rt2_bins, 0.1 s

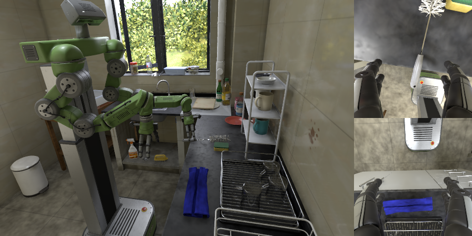R 366 -130 208, 0 0 -100, 0 100 0, 126, tips 18 -74 147, 18 74 147, -18 74 147, -18 -74 147. L 510 318 53, 16 1 -99, 14 -99 2, 126, tips 18 74 147, 18 -74 147, -18 -74 147, -18 74 147. Camera 715 -945 739, -22 89 -40, 98 21 -5

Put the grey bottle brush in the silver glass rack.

0 128 128 128 128 128 128 0 128 128 128 128 128 128 128 128 128 128 128 128 129 126 128 129 129 120 0 128 128 128 128 128 128 128 128 128 128 128 128
